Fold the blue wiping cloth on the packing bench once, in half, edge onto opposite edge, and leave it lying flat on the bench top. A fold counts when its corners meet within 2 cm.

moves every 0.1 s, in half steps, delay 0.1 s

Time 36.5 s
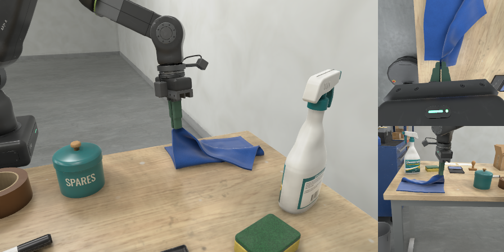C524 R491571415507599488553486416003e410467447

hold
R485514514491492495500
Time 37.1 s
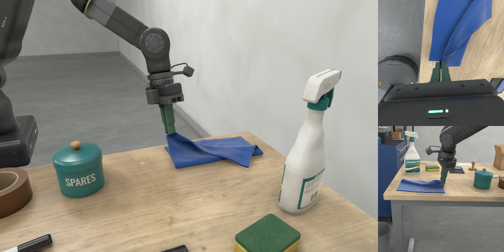C524 R486579420517596479561473426003e407464451

R487532515492490493523
R492516506
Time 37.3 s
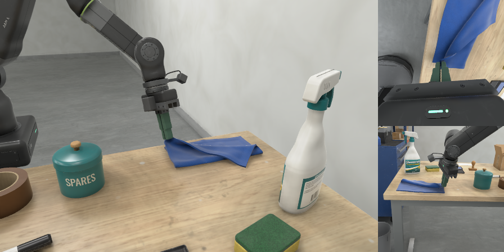C524 R484584423522594475564467431003e408465454

hold
hold
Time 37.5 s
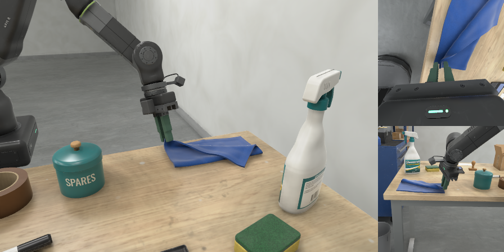C524 R484585423523594475564466431024e408465454

R497496501
hold
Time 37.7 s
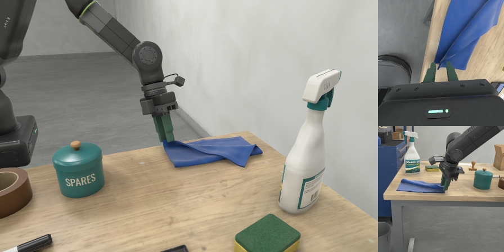C524 R484585423522594475564466431026e408465454

R497498501
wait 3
R499474504505510497504
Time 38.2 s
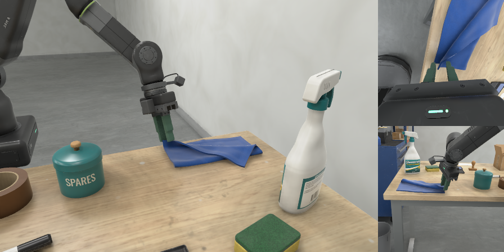C524 R484585423522594475564466431026e408465454

R505450504512520495509
R532442491514524494500
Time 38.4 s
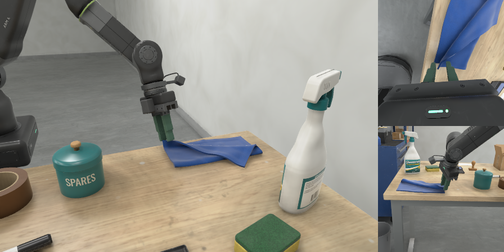C524 R484581423522595476560468427026e405463454

R560448477514526494512
R577464468516526495500
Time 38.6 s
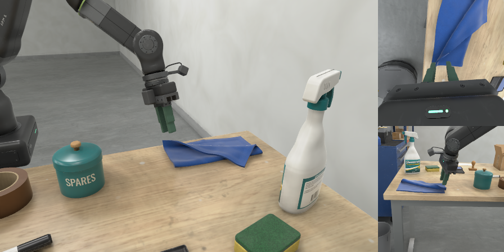C524 R487577422523595479554470422035e405463453

R584480462516528495500
R587490459516528495500
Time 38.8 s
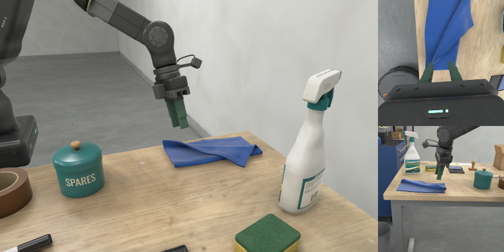C524 R498572417522596483543475413038e411468449

R587496459516528495500
R586502461515528492500
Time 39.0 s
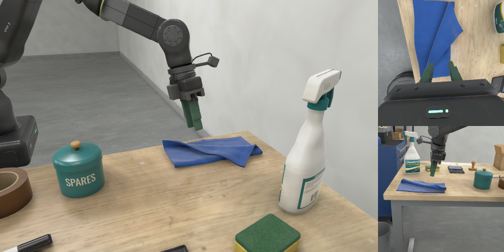C524 R508572413522597487533480408038e418475445

R586506461515528492500
R586508462517526493500
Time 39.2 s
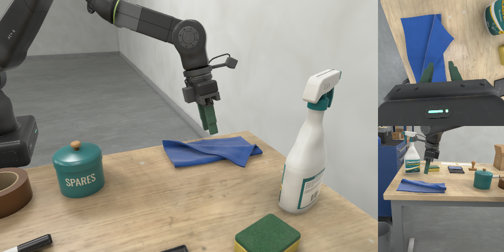C524 R516572409523597489524484404038e421480443

R584510462514526494500
R576510468513524494500
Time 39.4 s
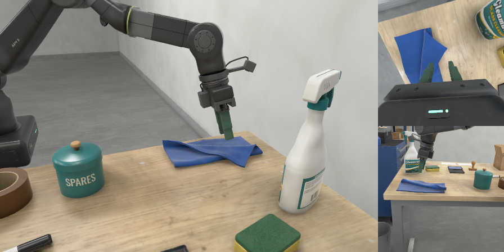C524 R525573404524597493514489402038e427490440

R561508473513522494500
R534502486508514494500
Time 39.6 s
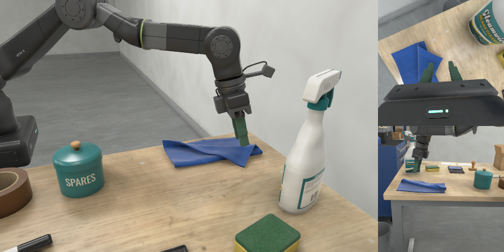C524 R534575401525597496504494400038e434502437

hold
R497494501
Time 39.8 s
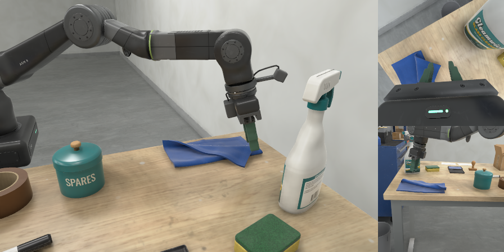C524 R538576398526596497498498400038e437510435

hold
R496502501500498500500
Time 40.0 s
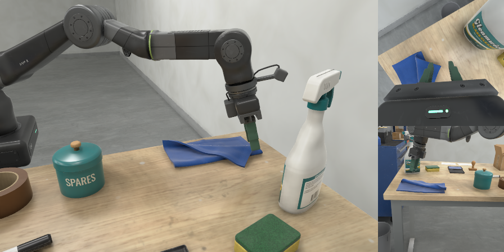C524 R538575398527596497498498400038e437510435

R490524505503488503500
R482546509509478505500
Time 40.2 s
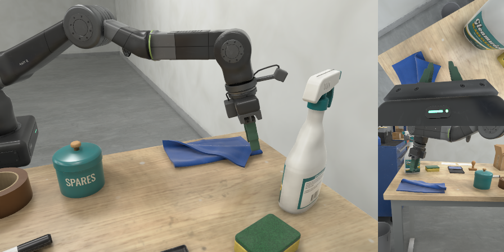C524 R538576398527596498499498400038e436510435

R482558509511472506500
R485554508511472506500
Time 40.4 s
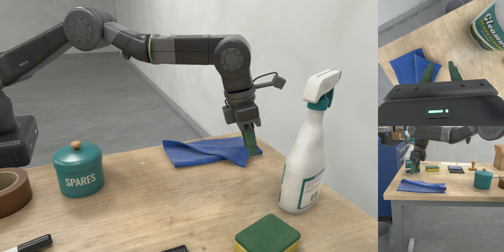C524 R537581399525597503507501400038e437511433

R489544507507478504500
R494528504506484502491
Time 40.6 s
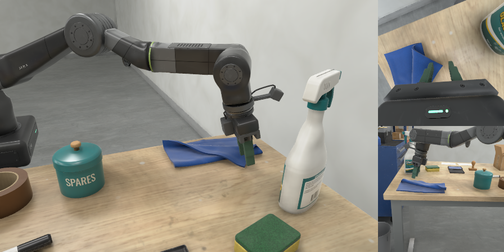C524 R535589400522597511520506402038e438518431

R496512507
R496504507502498501482
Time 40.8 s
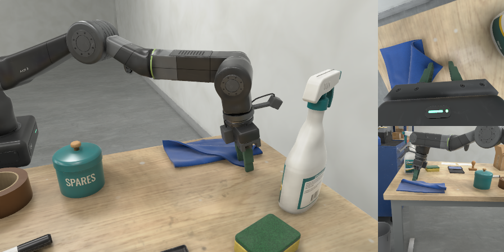C524 R535591401521597513524508403038e439519430

R494502511
R494502513500500500490
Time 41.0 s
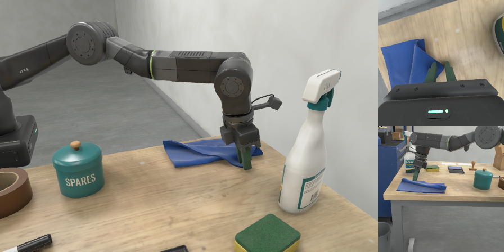C524 R535591401520597514525509403020e439519431

R494502513
R494502511500500500495
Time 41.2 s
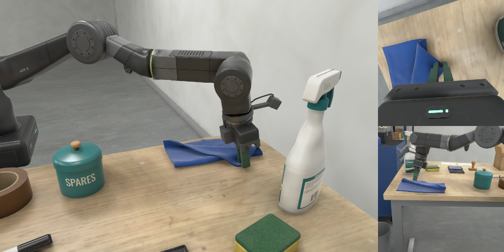C524 R535591403520597514525509404009e438517431

R496502513
R496502511
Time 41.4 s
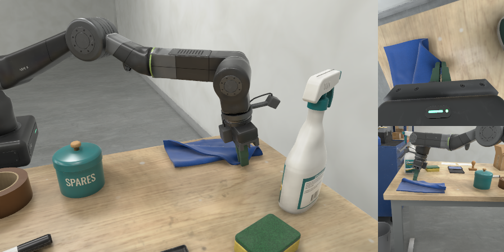C524 R534591403520597514525509404003e438517431

R495502509
hold
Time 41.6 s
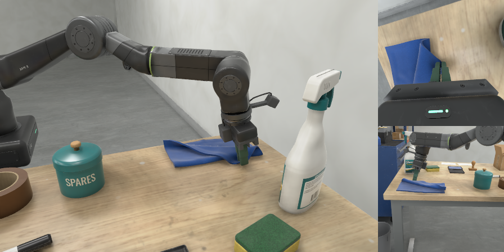C524 R534591404520597514525509404003e438516432

R496502505500500500490
R496498505498502499500
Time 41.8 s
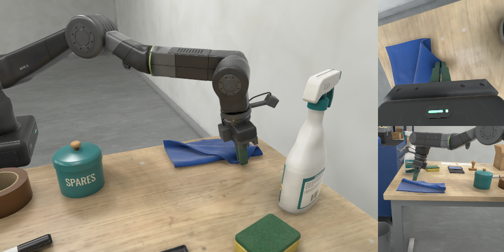C524 R534591404520597514525509404003e438515432

R498484508494512500500
R497468510487522502500
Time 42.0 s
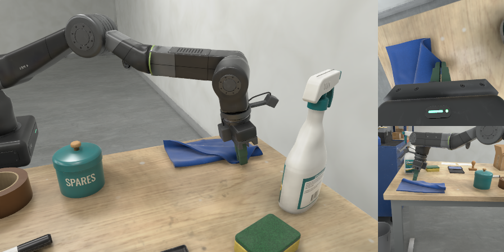C524 R534591405521597513525508403003e438514432

R497450516482526503500
R497440522482530503500
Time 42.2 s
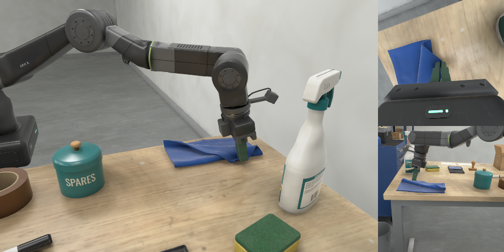C524 R534588406521598508517504401003e437511435

R496438532482532503500
R497440543483530501500
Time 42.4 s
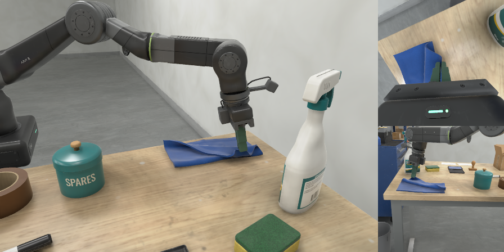C524 R534582408520598499506498400003e436507439

R497450554480530502500
R497462560480532502500
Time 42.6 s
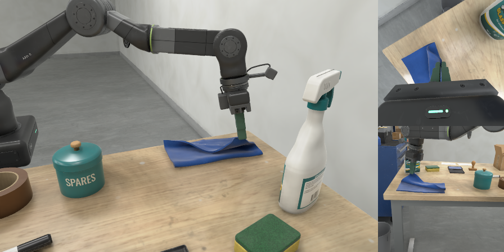C524 R534575412519598490494491401003e435503444

R498480566482532503500
R495494568485530501500
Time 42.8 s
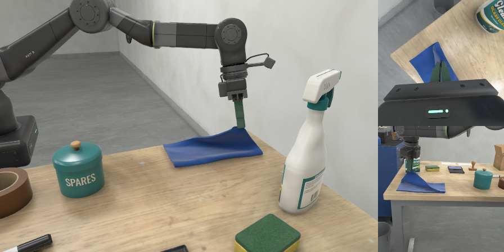C524 R534571419516597481482484403003e435502451

R495510561485528501500
R495516547485524501500
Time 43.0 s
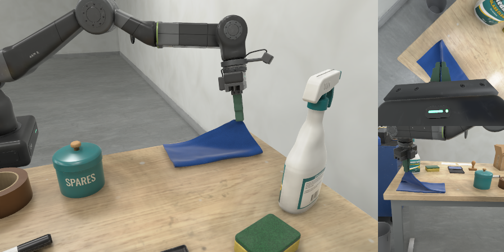C524 R534570427512596474471478407003e436503457

R496510526491514501500
hold
